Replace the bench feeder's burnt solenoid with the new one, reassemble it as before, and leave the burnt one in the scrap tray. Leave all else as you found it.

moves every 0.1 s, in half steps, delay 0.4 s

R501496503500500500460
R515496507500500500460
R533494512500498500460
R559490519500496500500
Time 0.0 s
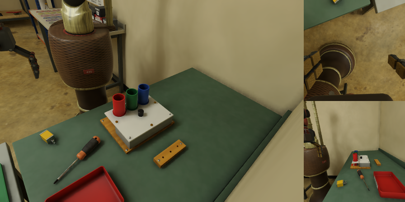C540 R382595384500600500408500460132e394450456

R581490526500494500500
R594490532500492500460
R598488532500492500460
R599488531501492498460
R599490531501494498463
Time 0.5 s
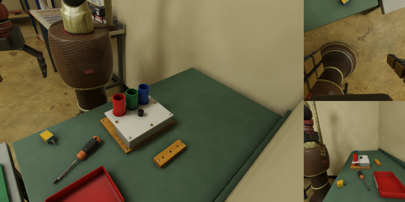C540 R391594387500600500409500459126e397449458

R599490531499494497500
R600490534499492497500
R600490534502492497500
R599488531502492497500
R599488531501492498500
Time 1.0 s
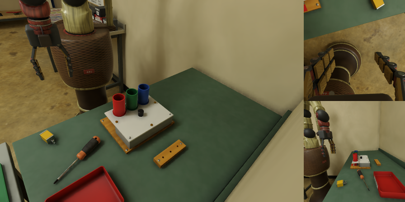C540 R419592395499600499412498453082e408445464

R599490531501494498500
R598490530499494497500
R598490530500492496500
R598490530502492497500
R598488530501494498500
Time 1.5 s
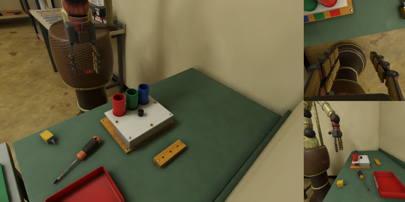C540 R446590403498600500416498446068e419444469

R598490530501494498500
R599490531502492497500
R596490529502492497500
R590488527499494497500
R573490523499494497500
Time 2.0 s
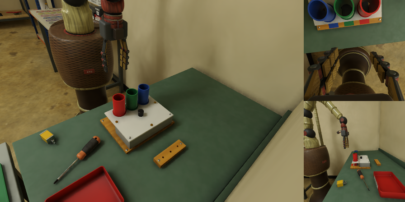C540 R474587411498600499419498441068e430445472

R551492516
R528494508502498497500
R509496504
hold
hold
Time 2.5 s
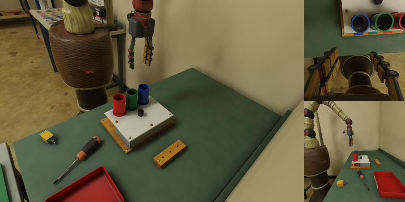C540 R498586418499600499423499436068e440447474

hold
hold
hold
R494494501
hold
hold
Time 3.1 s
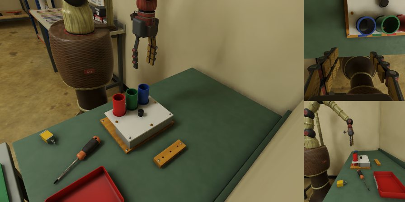C540 R501585419500600500423500436068e442448474

hold
hold
B503499500
B509495500
B517490500
B525486500
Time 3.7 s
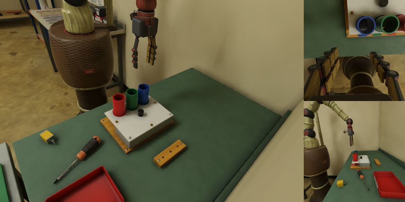C540 R500585419500600500423500436068e442448474

B530483500
B533481500
B534481500
B531482500
B526485500
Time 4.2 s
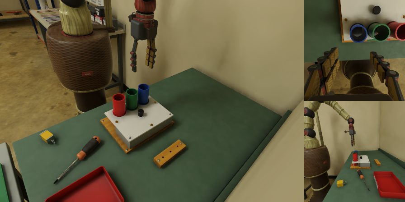C540 R499585409500600500423500436068e441448465

B519489500
B511494500
hold
hold
hold
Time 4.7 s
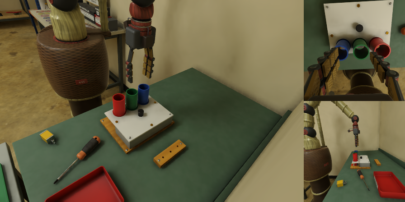C540 R497585390500600500423500436068e439448447

hold
hold
R500500504500520500500
R503500514500542500500
R506502523500564500500
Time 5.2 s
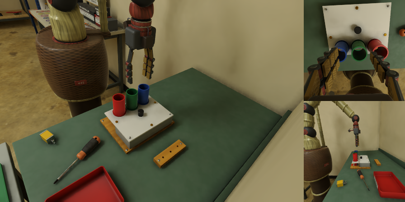C540 R497585390500600500423500436068e438448444

R509504527498584499500
R509506527498594499500
R509508527500596500500
R509508527500596500500
R509508527500594500500
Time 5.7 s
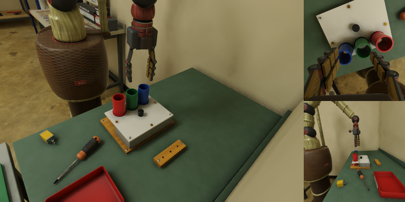C540 R499586392500600500405500469068e439448445

R506504523500580500500
R504502519501564498500
R503504514501542498500
R500506507500524500500
hold
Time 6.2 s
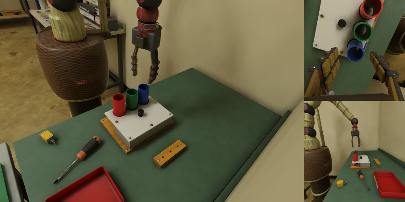C540 R502589399499600500416500555068e441448447

R499498502498502499500
hold
R496496502
hold
hold
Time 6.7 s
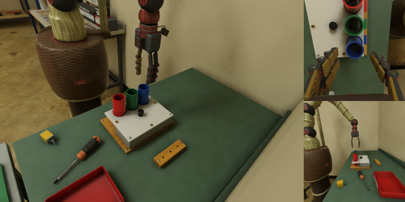C540 R503591401499600500435500576068e443449448

hold
R496496500
hold
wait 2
R499512502
R498530503
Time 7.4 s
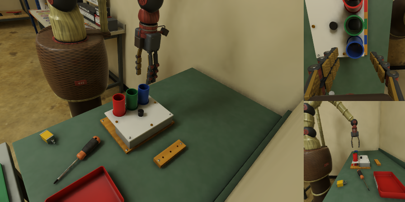C540 R503591402500600499435500576068e442449448

R496550502
R496562502
R496560502
R496548502501500498468
R496532502
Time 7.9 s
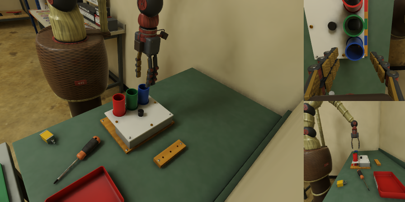C540 R503596402500600499435500576068e444450447

R496520502
hold
R496500502
hold
hold
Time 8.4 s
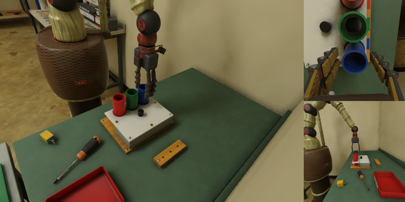C540 R503610402500600500435500576068e451458441

hold
hold
R497476501
R497450501
R497420501
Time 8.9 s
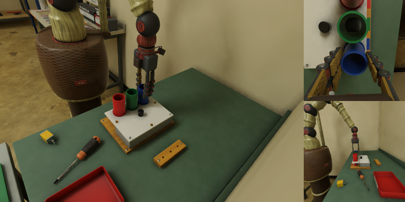C540 R503610402500600500435500576048e451458441

R499404502
R506404506
R514416516
R528442530
R543468544
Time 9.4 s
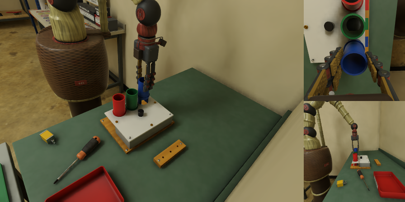C540 R503599402501600500435501576047e447453444

R556494560
R566508571500500500500
R570512576
R569512578
R569512578
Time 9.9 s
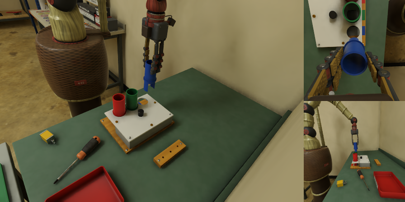C540 R510583410500600500435500576047e442447453

R567512577
R570512576
R568516572
R557528563
R544544550
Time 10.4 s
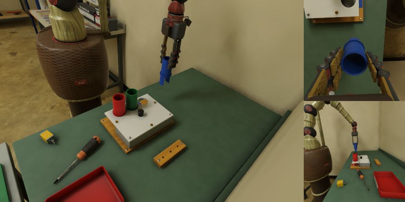C540 R530588431499600499435500576047e454451459

R525564531
R510578514
R501572503
R497554501
R496532500
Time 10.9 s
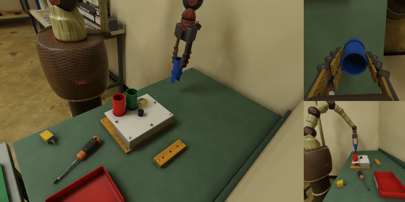C540 R547597447499600500435500576047e467459465

R494520501498500499520
hold
hold
hold
hold
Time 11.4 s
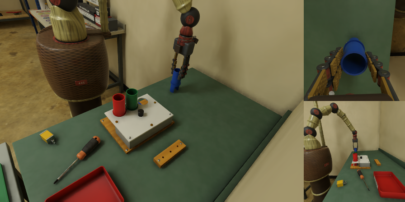C540 R547613448500600500435500576047e476468464

hold
hold
R496496500
hold
hold
